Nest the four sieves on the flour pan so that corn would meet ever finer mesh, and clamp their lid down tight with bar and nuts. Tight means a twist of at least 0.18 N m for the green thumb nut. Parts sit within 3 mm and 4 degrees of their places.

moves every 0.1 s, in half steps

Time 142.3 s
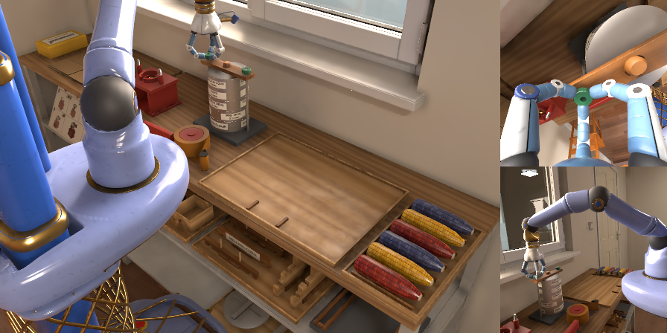C536 R466655609502600503476503403022t500480631i516509631m484509631e427574540

hold
R500498500
hold
Rt500507496i489494493m510493493
R500496500499496498500t500502499i496498498m504497498
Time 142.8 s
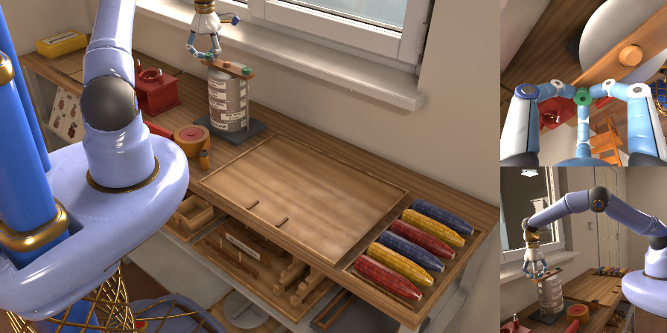C536 R466655608503600502458503409022t500480631i517508631m484509631e426574540

R500496500499490498500t500499500i501500500m499500500
R500498500500480500500t500499500i501500500m499501500
R500498500498468501500t500498499i501500499m499501499
R500500500498452501500t500498499i501500499m499501499
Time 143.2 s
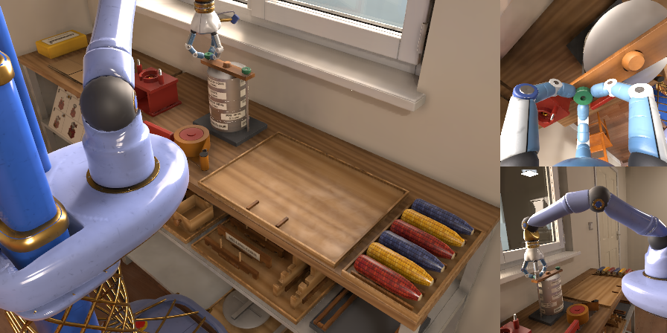C536 R466655609503600502471503404026t500478632i518510632m482509632e427574540

R500500500500436500500t500495500i505502500m495503500
R502500499500414500500t500494501i507504500m493504501e508494494
R502500499500394500500
R500500500500386500500i503503501
